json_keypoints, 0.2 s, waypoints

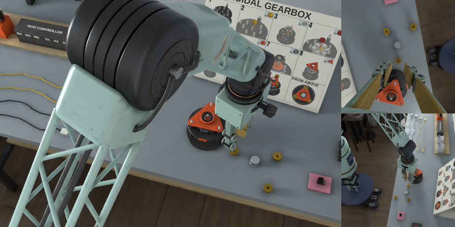R 747 -278 104, 0 1 -100, -92 38 0, 41. Camera 158 -328 1204, 48 19 -86, 29 -96 -6
{"arm": {"points": [747.0, -278.8, 223.9, 775.3, -289.2, 103.9, 719.3, -266.0, 103.9]}}

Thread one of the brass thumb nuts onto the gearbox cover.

{"arm": {"points": [746.5, -280.1, 194.9, 775.3, -289.2, 74.9, 717.3, -271.5, 74.9]}}
